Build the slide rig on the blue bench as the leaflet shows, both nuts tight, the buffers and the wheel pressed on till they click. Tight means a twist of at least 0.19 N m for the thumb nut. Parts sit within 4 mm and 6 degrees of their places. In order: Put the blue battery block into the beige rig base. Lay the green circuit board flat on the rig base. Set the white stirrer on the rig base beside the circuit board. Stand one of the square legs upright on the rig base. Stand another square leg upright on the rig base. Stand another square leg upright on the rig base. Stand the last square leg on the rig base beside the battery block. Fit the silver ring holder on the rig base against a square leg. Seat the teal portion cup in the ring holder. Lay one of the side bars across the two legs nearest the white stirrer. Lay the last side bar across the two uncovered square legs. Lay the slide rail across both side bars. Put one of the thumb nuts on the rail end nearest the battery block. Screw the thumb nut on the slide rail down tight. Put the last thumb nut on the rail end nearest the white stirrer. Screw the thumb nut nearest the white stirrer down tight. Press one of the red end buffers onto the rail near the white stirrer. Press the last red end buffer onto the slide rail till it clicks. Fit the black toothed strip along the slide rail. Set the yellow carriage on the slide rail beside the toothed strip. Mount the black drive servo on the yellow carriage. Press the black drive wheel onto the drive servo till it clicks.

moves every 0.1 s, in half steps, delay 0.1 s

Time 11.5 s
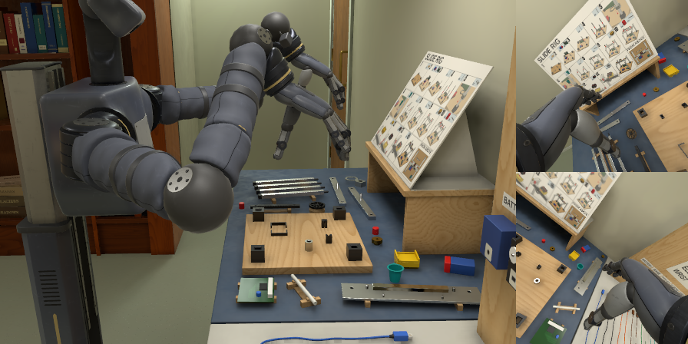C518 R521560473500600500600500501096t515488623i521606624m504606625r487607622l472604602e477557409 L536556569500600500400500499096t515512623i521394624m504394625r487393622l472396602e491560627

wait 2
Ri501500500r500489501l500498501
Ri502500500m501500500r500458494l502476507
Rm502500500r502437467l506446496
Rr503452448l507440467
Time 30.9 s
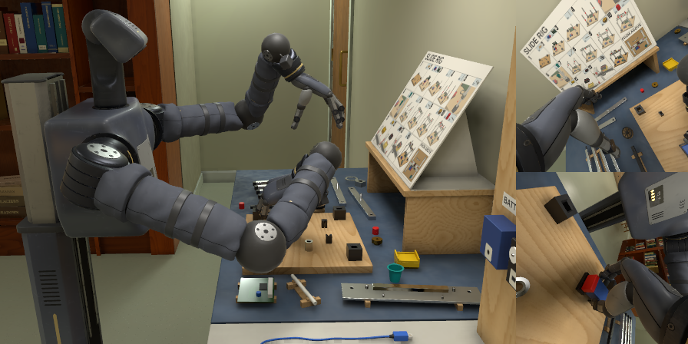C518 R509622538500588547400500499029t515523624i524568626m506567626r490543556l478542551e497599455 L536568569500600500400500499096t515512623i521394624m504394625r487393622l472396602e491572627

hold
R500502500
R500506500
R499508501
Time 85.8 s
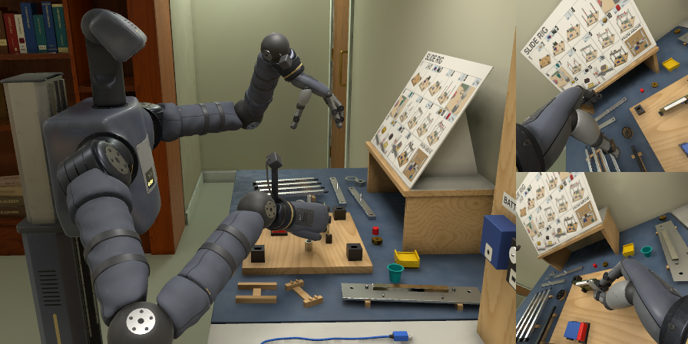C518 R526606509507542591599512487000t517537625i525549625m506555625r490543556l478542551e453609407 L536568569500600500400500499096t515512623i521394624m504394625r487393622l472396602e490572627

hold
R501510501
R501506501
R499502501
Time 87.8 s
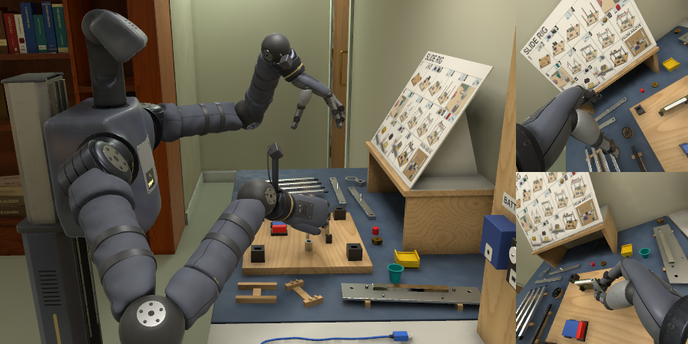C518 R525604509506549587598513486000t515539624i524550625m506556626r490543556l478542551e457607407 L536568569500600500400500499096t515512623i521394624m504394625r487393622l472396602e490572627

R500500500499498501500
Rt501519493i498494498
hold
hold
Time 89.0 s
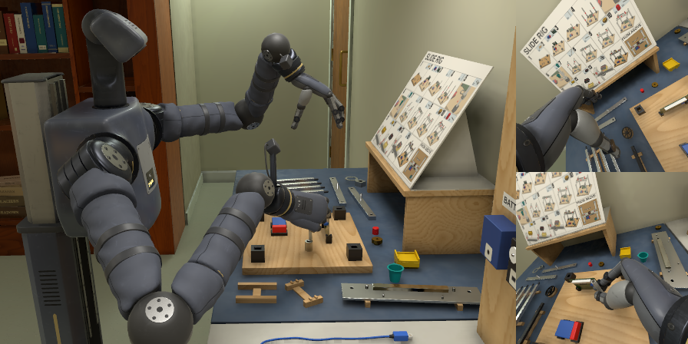C518 R525605510508558581599508485000t514538624i524550626m507556626r490543557l478542551e460606408 L536568569500600500400500499096t515512623i521394624m504394625r487393622l472396602e490572627

R499500501
Rl501499501
Rt501509497r500500501
Ri500501500m499496498
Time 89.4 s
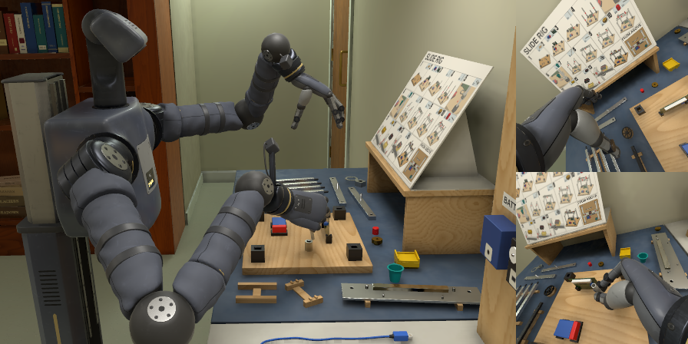C518 R525605510508558581599507485000t514536625i523548625m507556626r490542558l479541553e461606409 L536568569500600500400500499096t515512623i521394624m504394625r487393622l472396602e490572627

Rl500500501
Rr500500501
Rt502509498
hold
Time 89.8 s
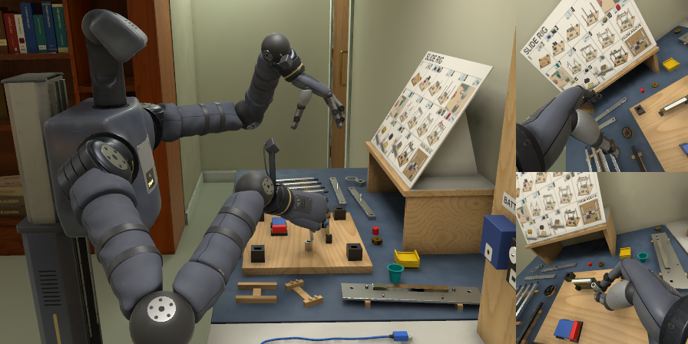C518 R525605510508558581599508485001t514536625i523548625m506555625r490542559l478541554e461606409 L536568569500600500400500499096t515512623i521394624m504394625r487393622l472396602e490572627

hold
hold
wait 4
R500500500499500501500
R500498500497500506500
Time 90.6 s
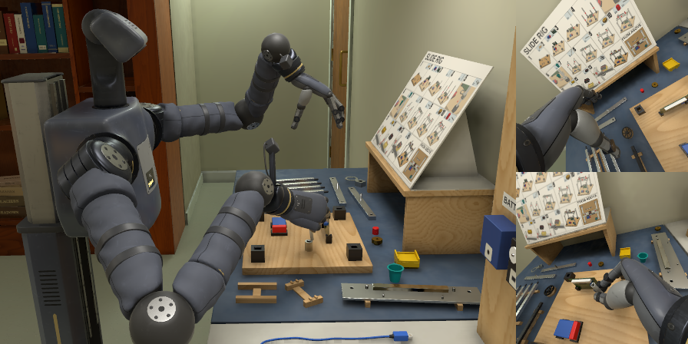C518 R525605510508559581599508485001t514536625i523548625m506555625r490542559l478541554e461606409 L536568569500600500400500499096t515512623i521394624m504394625r487393622l472396602e490572627

R501498501496500510500
R503498500495498511500
R503498500495500511500
R503498500495500511500
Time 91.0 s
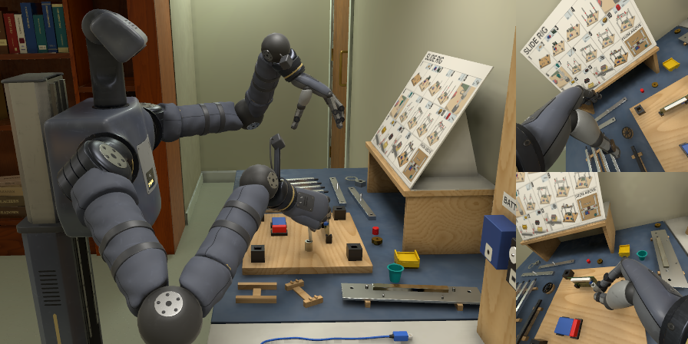C518 R526605510503562579598515485001t514536625i523548625m506555625r490542559l478541554e465604410 L536568569500600500400500499096t515512623i521394624m504394625r487393622l472396602e490572627

R501498499496500510500
R501498499497500509500
R500498500497500506500
R500500500
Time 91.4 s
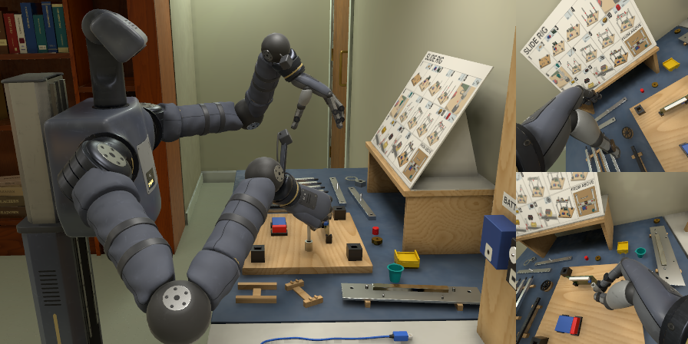C518 R526605509499564577597521484001t514536625i523548625m506555625r490542559l478541554e467603411 L536568569500600500400500499096t515512623i521394624m504394625r487393622l472396602e490572627

hold
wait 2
R500502500
R500506500
R500508500
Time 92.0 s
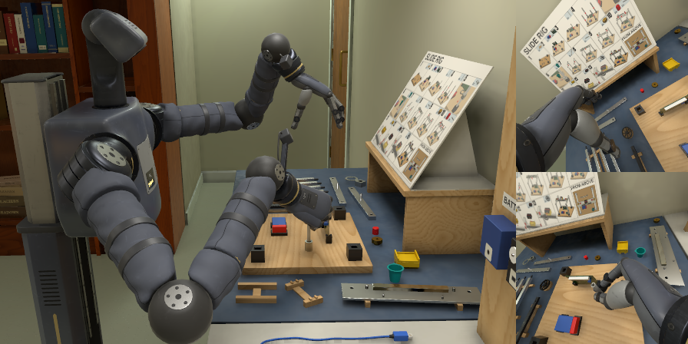C518 R526605509499564577596521484001t514536625i523548625m506555625r490542559l478541554e467603411 L536568569500600500400500499096t515512623i521394624m504394625r487393622l472396602e490572627

R500506500
R500506500
R500506500
R500506500
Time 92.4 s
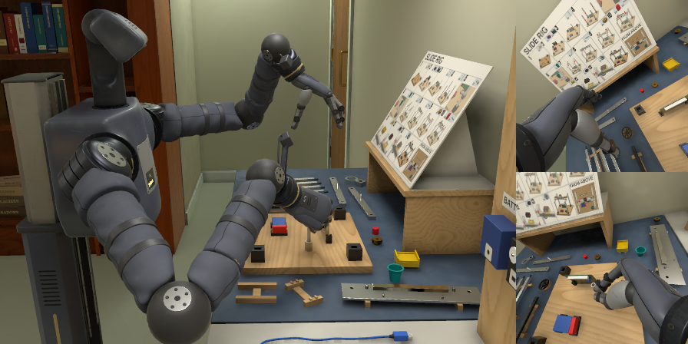C518 R526607509499564577597521484001t514536625i523548625m506555625r490542559l478541554e466604411 L536568569500600500400500499096t515512623i521394624m504394625r487393622l472396602e490572627

R500504500
hold
hold
R500504500
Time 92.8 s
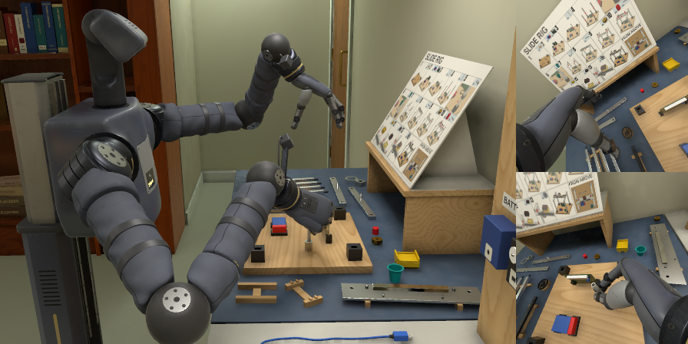C518 R526607509499564577596521484001t514536625i523548625m506555625r490542559l478541554e466604411 L536568569500600500400500499096t515512623i521394624m504394625r487393622l472396602e490572627

R499508499
R499512499
R500510500
R500510500
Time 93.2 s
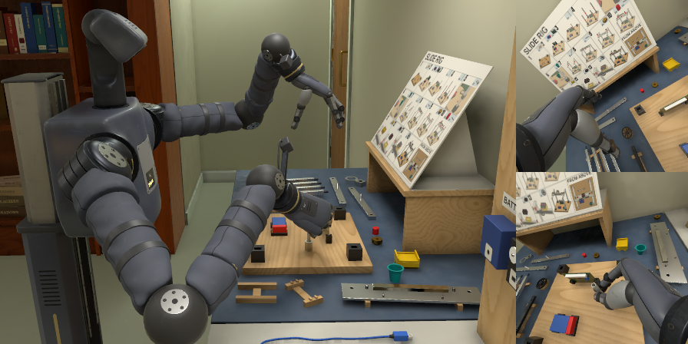C518 R526610509499564577596521484001t514536625i523548625m506555625r490542559l478541554e465605411 L536568569500600500400500499096t515512623i521394624m504394625r487393622l472396602e490572627

R500510500
R500506500
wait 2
Rt501504499m500498499
Rt499500500m500499500
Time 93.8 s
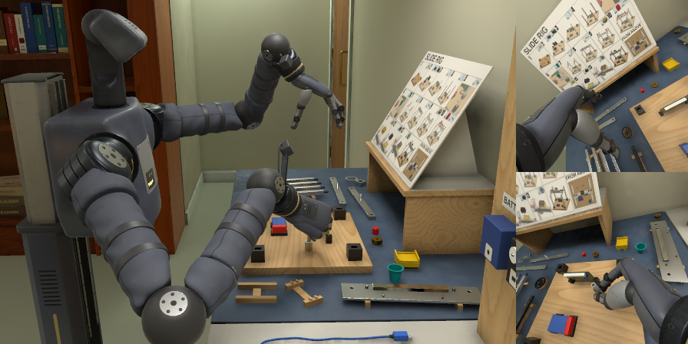C518 R526611509499564577597521484001t515536625i523548625m506555625r490542559l478541554e465605411 L536568569500600500400500499096t515512623i521394624m504394625r487393622l472396602e490572627

Rt500499500i500502501m500502500
Rt500498500i500504501m500503500
Rt500497500i501508502m500505500
Rt501493499i501513500m500508500r500499502l500500501
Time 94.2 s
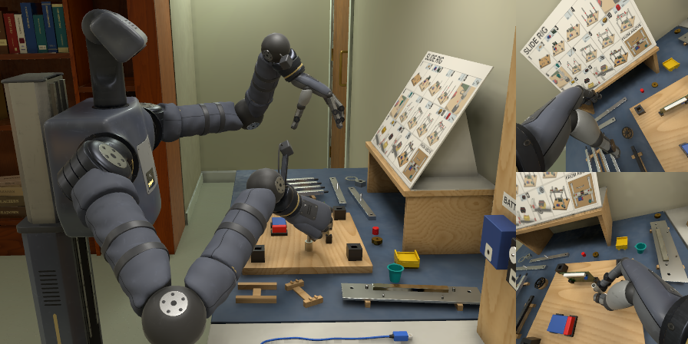C518 R526611509499564577596521484006t514533625i523549625m506558625r490542559l478541554e465605411 L536568569500600500400500499096t515512623i521394624m504394625r487393622l472396602e490572627

Rt501487499i501521501m500515500r500500502l500500502
Rt501491499i500517500m500511500r500500502
Ri500511500r500500502l500500502
Ri500504499m500501500
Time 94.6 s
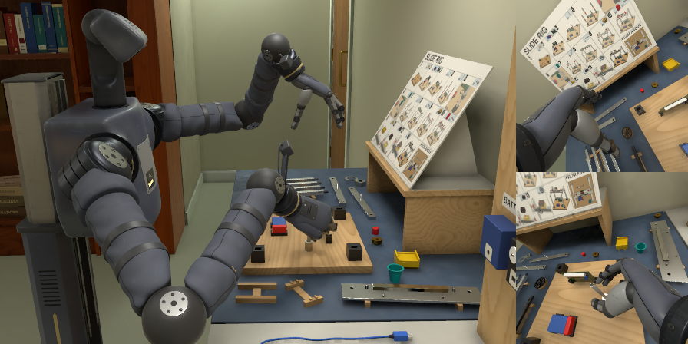C518 R526611509499564577596521484034t515522624i523570626m506572625r490542562l478541556e465605411 L536568569500600500400500499096t515512623i521394624m504394625r487393622l472396602e490572627

Rr500500502l500500502
Rr500500502
Rr500499503l501498503
hold
hold
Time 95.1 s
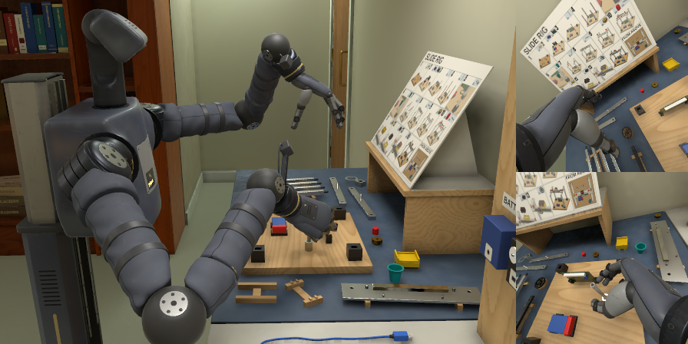C518 R526611509499564577596521484035t515522624i524571625m506572625r490541566l479539560e465605411 L536568569500600500400500499096t515512623i521394624m504394625r487393622l472396602e490572627

R500498492
R500496483
R498492473
R500490466
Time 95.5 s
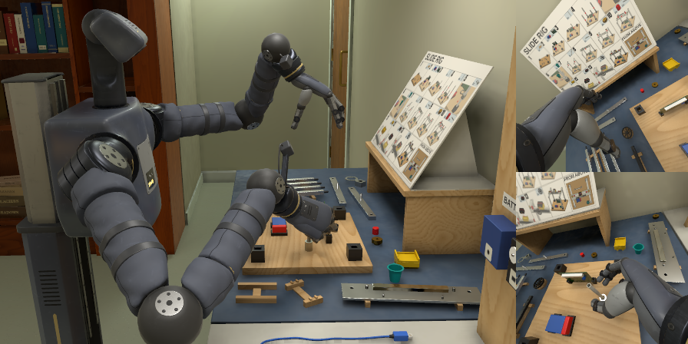C518 R526610506499564577596521484035t515522624i524571625m506572625r490540566l479539560e463604408 L536568569500600500400500499096t515512623i521394624m504394625r487393622l472396602e490572627

R502488463
R505484466
R507480467
R508480466
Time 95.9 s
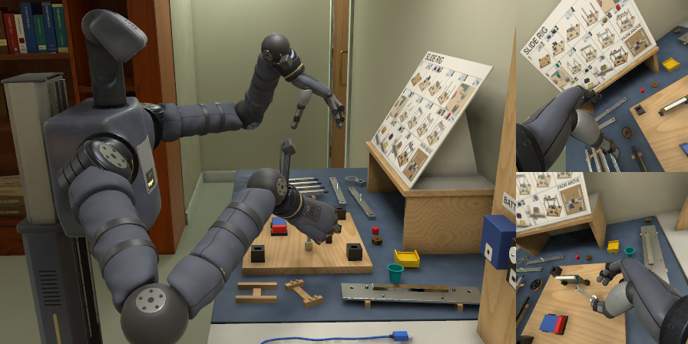C518 R527607498499564577597521484035t515522624i524571625m506572625r490540566l479539560e458599404 L536568569500600500400500499096t515512623i521394624m504394625r487393622l472396602e490572627

R508482469
R507484476
R505490483
R503494489
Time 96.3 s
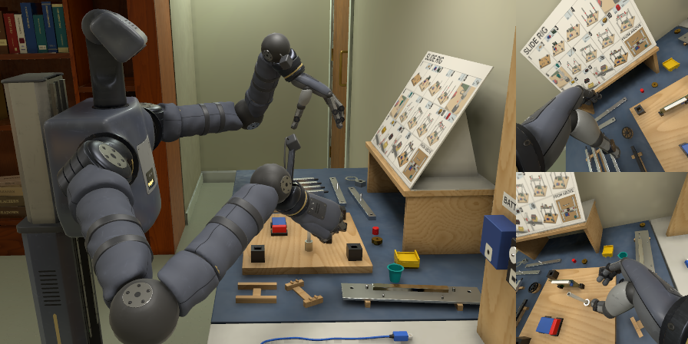C518 R528604493499564577597521484035t515522624i524571625m506572625r490540566l479539560e456596401 L536568569500600500400500499096t515512623i521394624m504394625r487393622l472396602e490572627

R501498493
hold
R500500500
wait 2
R500492500e500488497 L500494500e501494499
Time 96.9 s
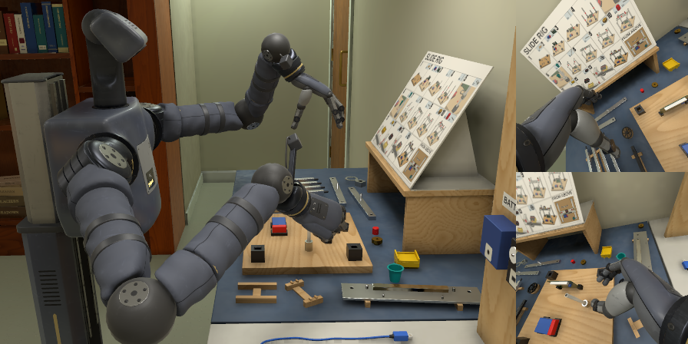C518 R529603492499564577596521484035t515522624i524571625m506572625r490540566l479539560e456596401 L536568569500600500400500499096t515512623i521394624m504394625r487393622l472396602e490572627

R500480500e500476497 L500482500e501482499
R500468500e500466500 L499468499e500468500
R499458501e500458500 L497456500e500458500
R499450501e503454500 L499448501e501452499
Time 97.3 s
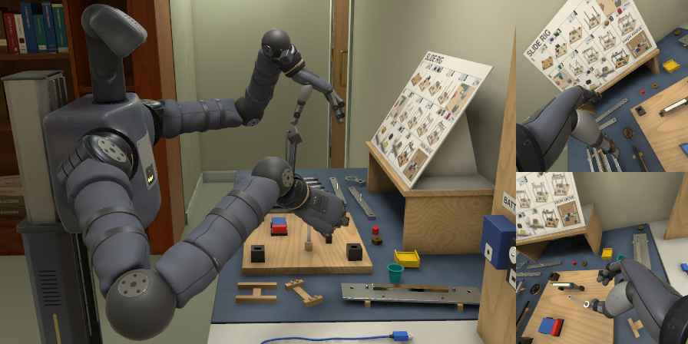C518 R529598492499564577597521484035t515522624i524571625m506572625r490540566l479539560e456589401 L536563569500600500400500499096t515512623i521394624m504394625r487393622l472396602e491565627

R500450500e503458500 L500450500e503454497
R500456500e501460501 L500456500e501458499
R500456500e500458500 L500458500e500458500
R500456500e500456500 L500458500e500458500
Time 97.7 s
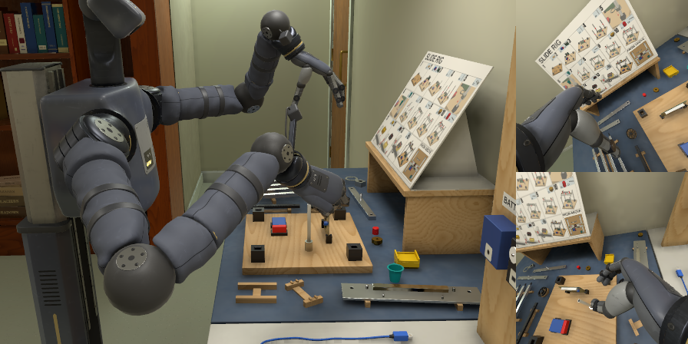C518 R529587492499564577596521484035t515522624i524571625m506572625r490540566l479539560e456579401 L536552569500600500400500499096t515512623i521394624m504394625r487393622l472396602e491556626

R500458500e499458499 L500458500e500458500
R500462500e499460499 L500460500e500460500
R500462500e500460500 L500462500e500462500
R500460500e500460500 L500460500e500460500
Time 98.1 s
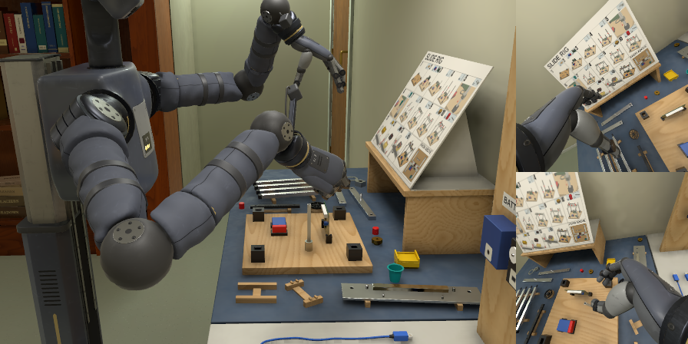C518 R529578492499564577596521484035t515522624i524571625m506572625r490540566l479539560e456570401 L536543569500600500400500499096t515512623i521394624m504394625r487393622l472396602e491547626

R499460501e500460500 L500460500e500460500
R499462501e500462500 L499460501e499460501
R500462500e500462500 L499462501e500462500
R500466500e497464500 L500468500e499466501
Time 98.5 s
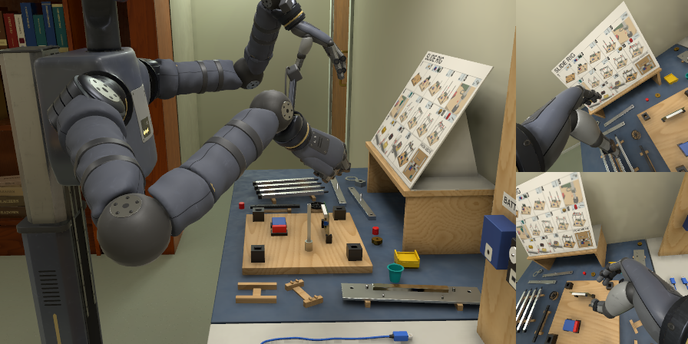C518 R529570492499564577597521484035t515522624i524571625m506572625r490540566l479539560e456562401 L536535570500600500400500499096t515512623i521394624m504394625r487393622l472396602e491538627

R500478500e494468500 L500480500e497474503
L500492500
hold
hold
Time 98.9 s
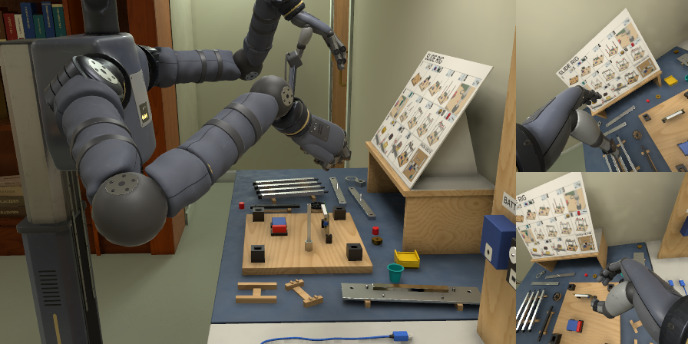C518 R529566492499564577597521484035t515522624i524571625m506572625r490540566l479539560e456558401 L536531570500600500400500499096t515512623i521394624m504394625r487393622l472396602e490535627

hold
hold
hold
Lr500503501
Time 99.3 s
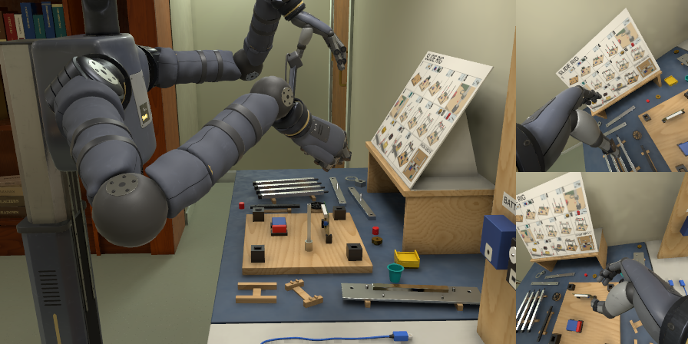C518 R529566492499564577597521484035t515522624i524571625m506572625r490540566l479539560e456558401 L536531569500600500400500499096t515512623i521394624m504394625r487393622l472396602e491535627

Li501500500m501500500r500525500l501510505
Li502500500m502500500r501555484l504540505
Li502500500r502557458l507561483
Lr502535448l506549456
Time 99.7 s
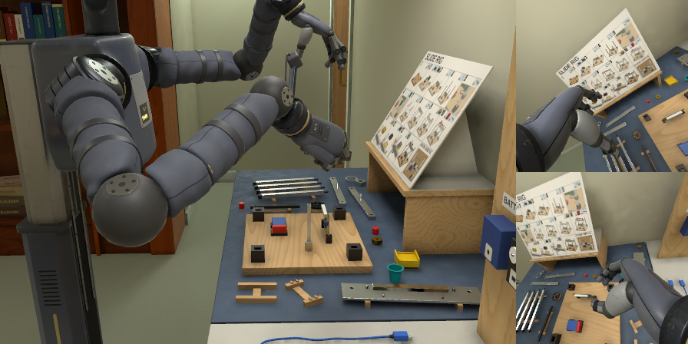C518 R529566492499564577596521484035t515522624i524571625m506572625r490540566l479539560e456558401 L536531569500600500400500499096t515512623i523395624m506394625r488450602l476441605e491535627

Lr501511468l503521458
Ll500503478
Lr501500498l500499492
R499500499 L499502501500498500500t500499500i500501500m500501500r501500498
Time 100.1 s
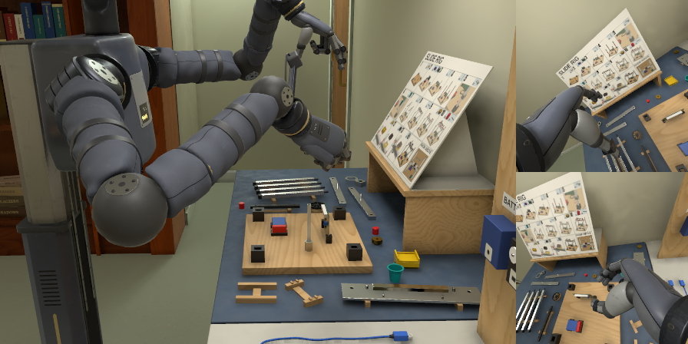C518 R529566492499564577596521484035t515522624i524571625m506572625r490540566l479539560e456558401 L536531569500600500400500499096t515512623i523394624m506394625r490460570l478462562e491535627

R501508493 L497508511500492500500r500500498l500499497e490492516
R503516486503498500500 L496518521501486501500t500496501i500503501m500504500r500499497e482488530
R504522479506496500500 L495532531501478501500r500500498e474484539
R505526474506496500500 L493540538501472501500t500495501i501505501m500504500r500500498e469482543
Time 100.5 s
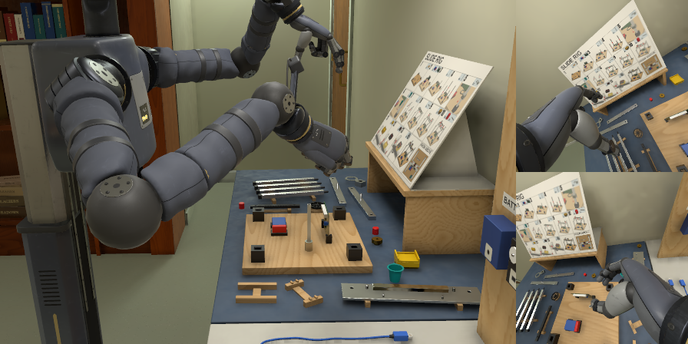C518 R529569489497563578597521486035t515522624i524571625m506572625r490540566l479539560e452558399 L535535574499600501401499488096t515509624i523397625m506397625r490460567l478461559e487533632

R505530472504496501500 L492540540503470500500t500494502i500503501m500501501e468478541
R505534472504496501500e484496496 L494540541503470500500t500486502i500506501m500505500r500500498l501500498e471478536
R505532472506496500500 L495538543501470501500t500497500i500504500r500499500l501500500e469476532
R502532472506496500500e477498492 L494540544503468503500i500502499e472478529
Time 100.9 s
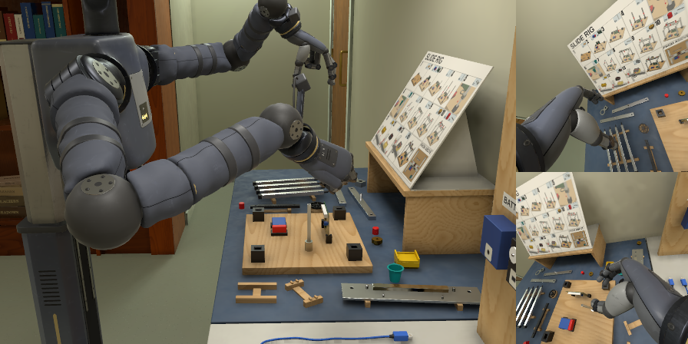C518 R530576483494560580597522490035t515522624i524571625m506572625r490540566l479539560e447558397 L534544583498600502406499466080t515498626i523404626m506402625r490460565l479461558e480528641

R505530472506496500500 L496540544503468503500t500502499i500501499m500505500r500500501l500500501e475478523
R508532472506496500500i500501500 L498544542501470501500t500499499i500503499m500505500e475478523
R507536473504496501500 L496546544501470501500t500497500i500505500m500505500e476484522
R505532472504496501500 L496542544503470500500t500497500i500505500m501505500e480480514
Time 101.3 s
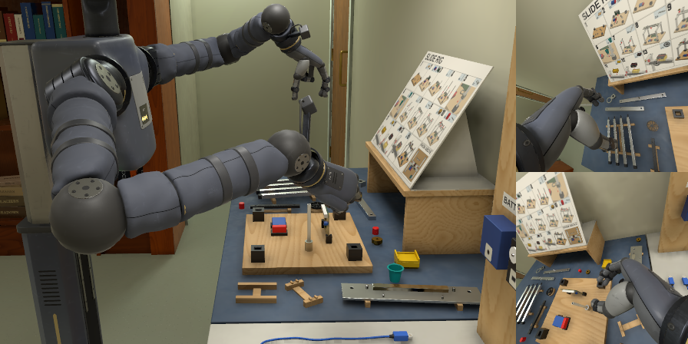C518 R532583477492556582597523494035t515522624i524572625m506572625r490540566l479539560e444557396 L533554592497600503417499445077t515499625i523408625m506408625r490460566l479461559e474523646

R504534473506496500500 L494544541503470503500t500496500i500505500m501505500e483482512
R504532473506496500500 L494542541503470503500i500505500m500505500e487492507
R504530473506496500500 L495540543503468500500t500497500i500505500m500505500e492508509
R504530473504496501500m500501500 L496540544503468500500t500496500i500506500m500505500e493508507
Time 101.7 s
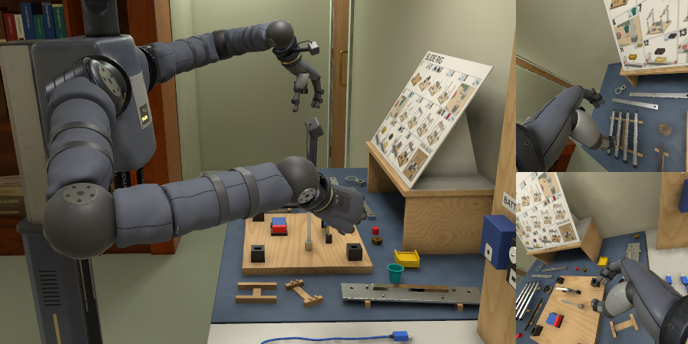C518 R532590471489553584597524498035t515522624i524572625m506572625r490540566l479539560e441560396 L532563602495600504432499427066t515495625i523414625m506414625r490460566l479461559e471522648

R507532473504496501500 L496540544503470503500m500504500e493504507
R505536474506496500500 L495544545503470503500t500492500i500505500m500505500
R504532473506496500500 L492548543503470503500t500496500e494512506
R504530473504494501500 L491550541503470503500t500496500i500504500m500504500e494500503
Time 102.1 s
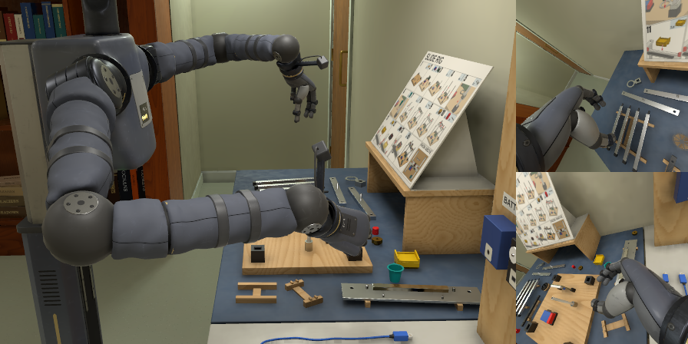C518 R533597465486549586597524502036t515522624i524572625m506573625r490540566l479539560e441563397 L530573611492600504451500413054t515489625i523420625m506420625r490460566l479461559e470524649

R504526476503496500500 L492554537501470504500t500496500
R501524482503498500500 L493558535500470503500i500503500m500504500
R503516486503498500500 L495562537500470503500t500496500
R503510491 L495564540501470504500t500496500i500503500m500503500
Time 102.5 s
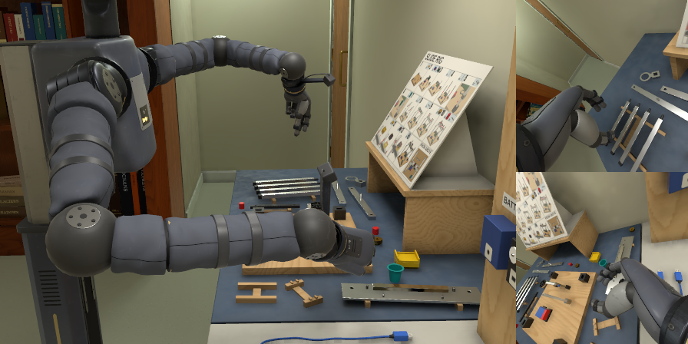C518 R534602461484547587597524505036t515522624i524572625m506573625r490540566l479539560e441567399 L529586619489599502472499404046t515485625i523424625m506424625r490460566l479461559e469528650

L495562540501468504500t500495500m500502500
R500502500 L493560538501470504500t500491499i500505500m500505499r500500499l500500499e506518497
L496558538501470504500t501479495i499511498m500511497r500500497l500500498
L498558540501470504500t500498500i500501500m500501500r499500500l500500501
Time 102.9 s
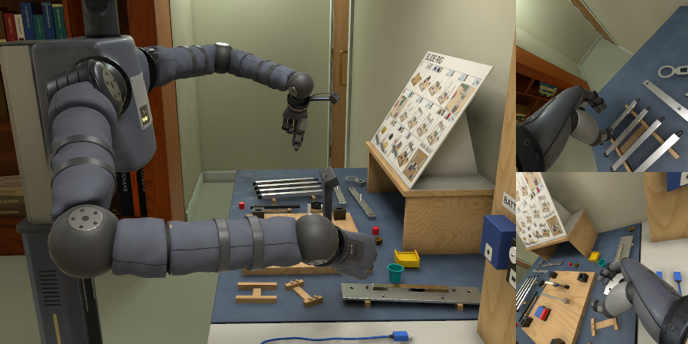C518 R534602461483547587597524506036t515522624i524572625m506573625r490540566l479539560e441568399 L527598627485599500492499400033t515477624i523428625m506429625r490460566l479461559e470532649

L498558537501470504500t500495499i500503500m500503500r500500499l501500500
L496556533500474503500t499508502i501497501m500497502r500500501l500500501
L497554520500484500500t500499500i500501500m500501500
L497550509t500503501i500499500m500499500r500500501
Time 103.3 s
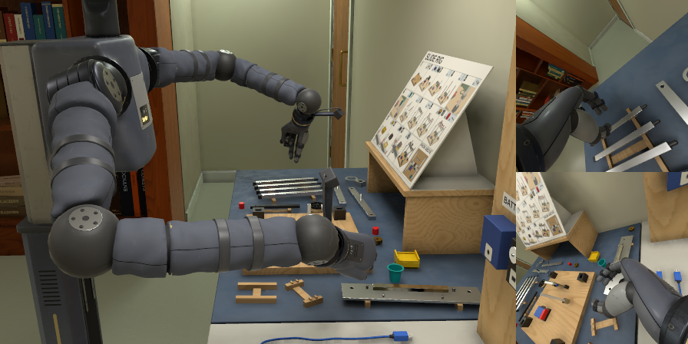C518 R534603461483547587597524506036t515522624i524572625m506573625r490540566l479539560e441568399 L527612635483598497514500401027t515473624i523431625m506431625r490460565l479461559e472539648

R499500499 L497540500i500501500m500501500
L497526500m500500501
L499512501
L500504500
